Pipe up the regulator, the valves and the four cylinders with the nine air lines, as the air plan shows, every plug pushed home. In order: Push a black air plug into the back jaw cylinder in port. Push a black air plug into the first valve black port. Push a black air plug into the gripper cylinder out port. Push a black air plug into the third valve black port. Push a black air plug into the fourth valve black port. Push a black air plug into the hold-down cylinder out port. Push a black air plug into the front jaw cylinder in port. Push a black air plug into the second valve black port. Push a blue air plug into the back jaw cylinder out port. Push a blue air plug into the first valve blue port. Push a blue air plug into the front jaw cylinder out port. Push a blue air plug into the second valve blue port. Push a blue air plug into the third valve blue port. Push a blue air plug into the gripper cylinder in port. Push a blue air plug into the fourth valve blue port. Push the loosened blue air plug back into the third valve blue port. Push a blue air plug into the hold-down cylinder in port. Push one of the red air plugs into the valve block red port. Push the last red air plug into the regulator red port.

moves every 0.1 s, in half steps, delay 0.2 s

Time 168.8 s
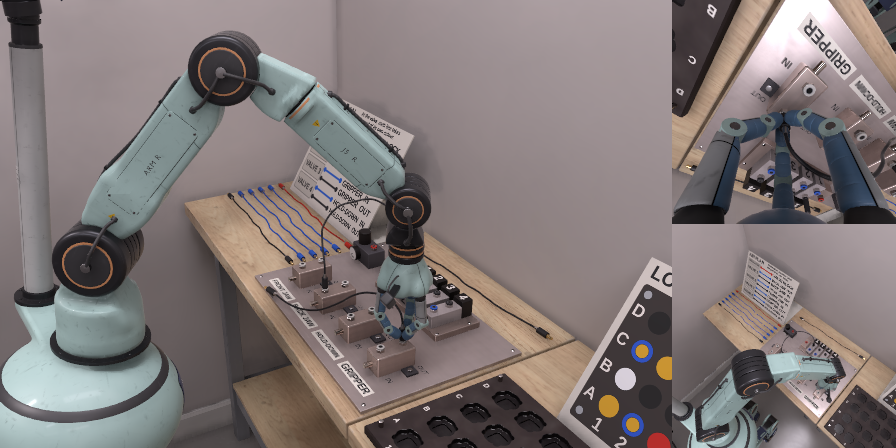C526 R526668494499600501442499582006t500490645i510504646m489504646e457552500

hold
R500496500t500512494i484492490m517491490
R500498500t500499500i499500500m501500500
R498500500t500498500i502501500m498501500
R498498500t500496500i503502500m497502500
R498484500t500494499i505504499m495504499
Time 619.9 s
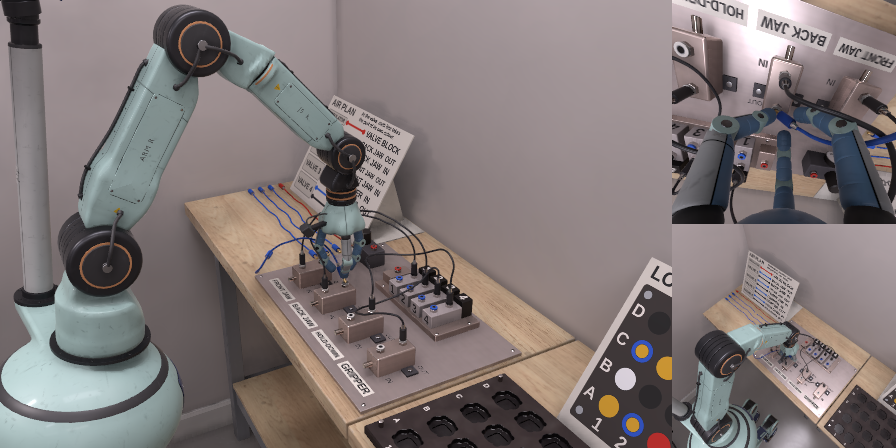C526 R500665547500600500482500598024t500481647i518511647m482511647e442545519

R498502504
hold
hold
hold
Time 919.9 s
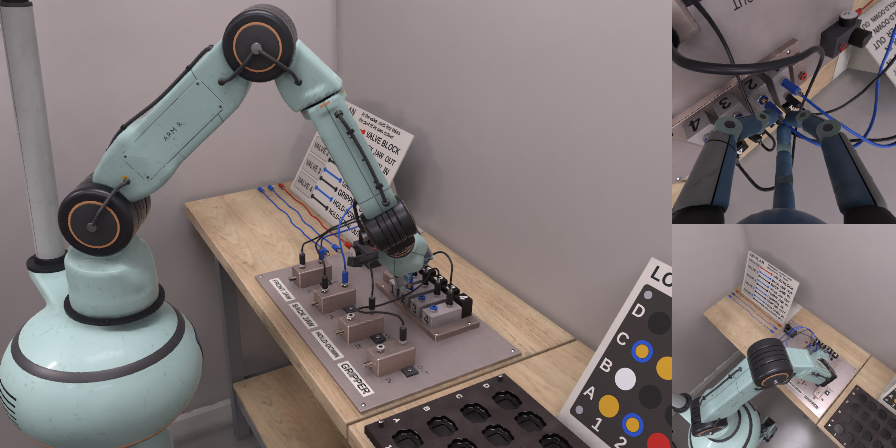C526 R534660536524570567533429563008t500483647i509505647m491505647e471543499

Rt500502499
hold
hold
Rt500499500
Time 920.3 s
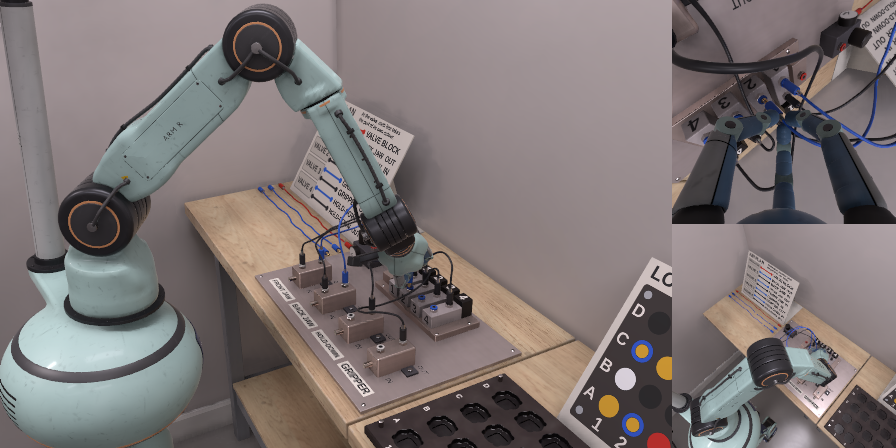C526 R534659536524570567533429563007t500485646i509505647m491505647e471543499

Rt500499501
hold
R498500498
R496502498
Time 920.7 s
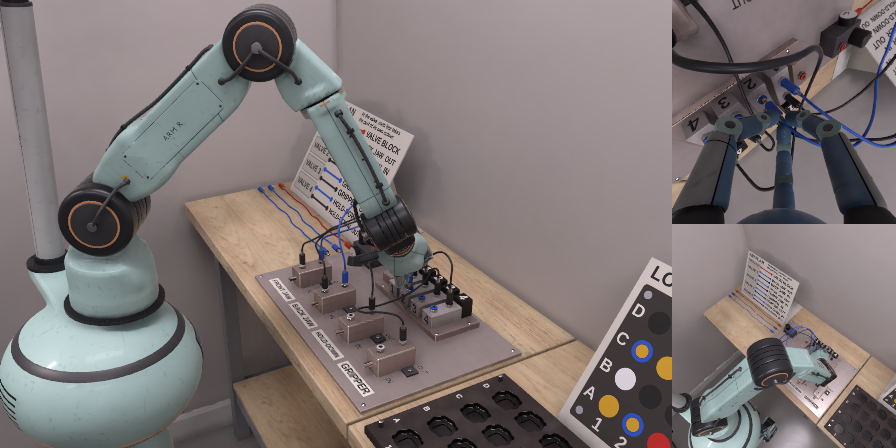C526 R534659536524570567533429563008t500484647i509505647m491505647e471543499

R498504498
R500506500t500500499
hold
R500504500
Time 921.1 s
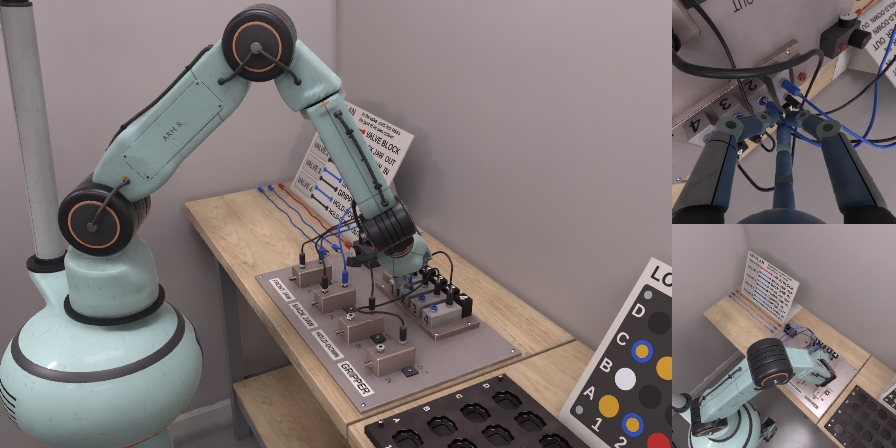C526 R534660536524570567533429563008t500484647i509505647m491505647e471543499

hold
R500504500
hold
hold
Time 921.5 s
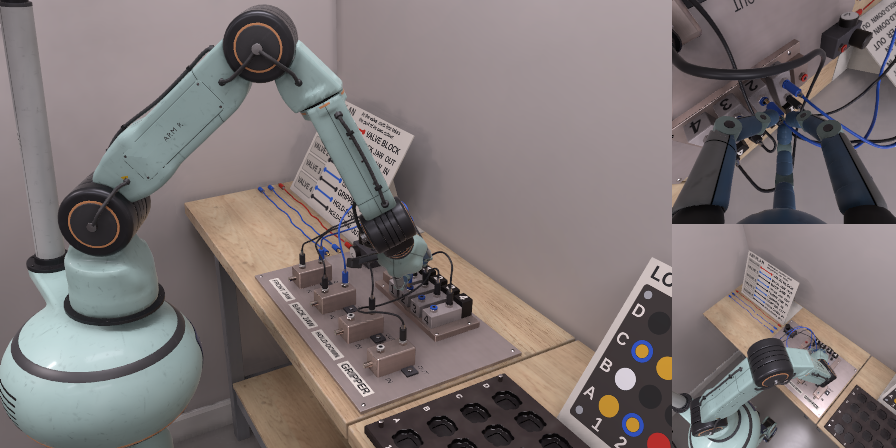C526 R534660536524570567532429563008t500484646i508506647m492506647e471543499

hold
R500500500
R500498502
R502496502
R502494502
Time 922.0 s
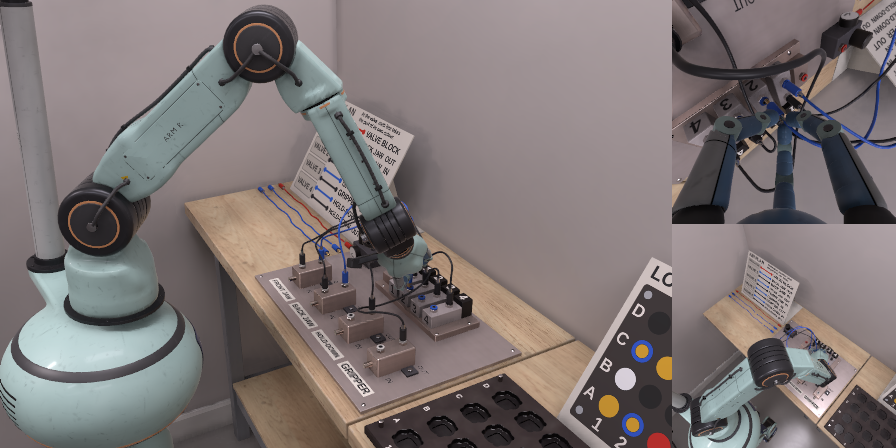C526 R534660536524570567533429563008t500484646i509505647m491505647e471543499

R502496502
R500500502
R500502502
R500504500
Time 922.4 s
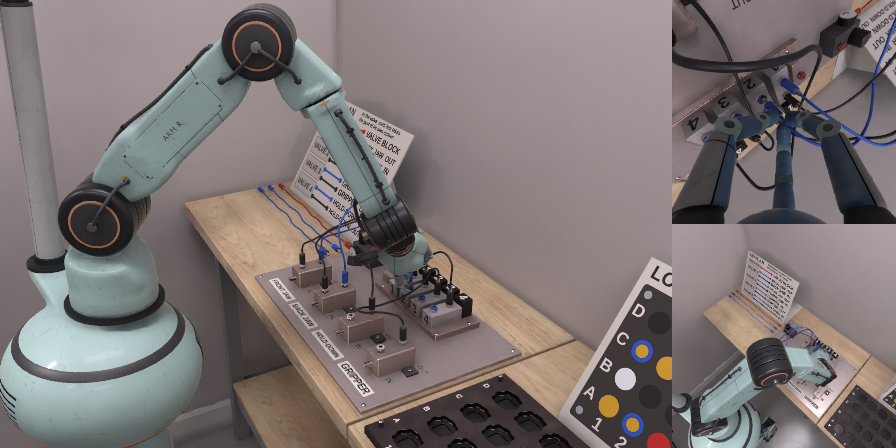C526 R534659536524570567533429563008t500484646i509505647m491505647e471542499

hold
hold
hold
hold
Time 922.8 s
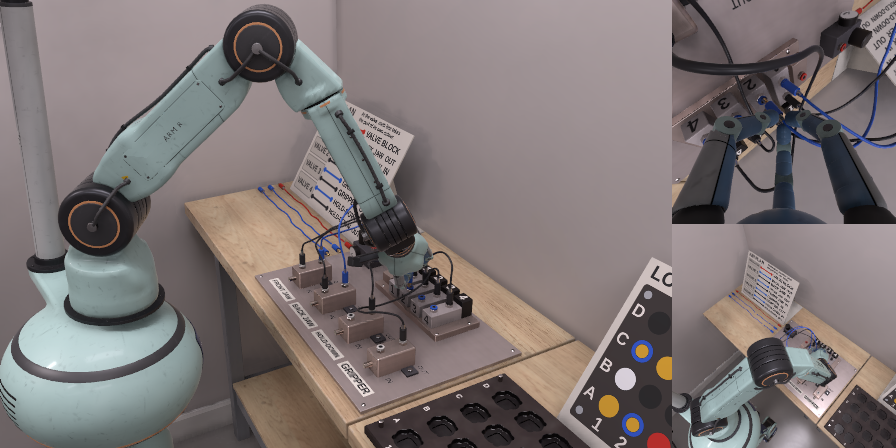C526 R534660536524570567533429563008t500484646i509505647m491505647e471543499

hold
R500498500
R500496500
R500496500
R502496500
hold
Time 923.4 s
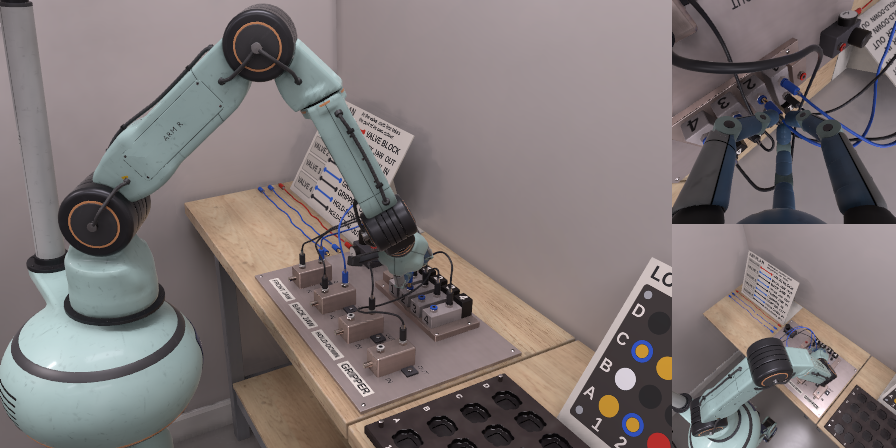C526 R534659536524570567533429563008t500484646i509505647m491505647e471542499

hold
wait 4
R500502498
R500504498
R500504500
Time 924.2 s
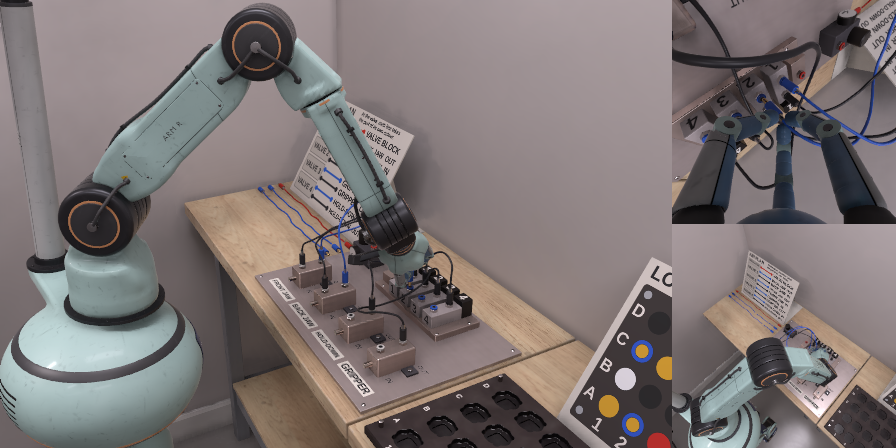C526 R534659536524570567533429563008t500484646i509505647m491505647e471542499

R500504500
hold
R500502500
R498504500
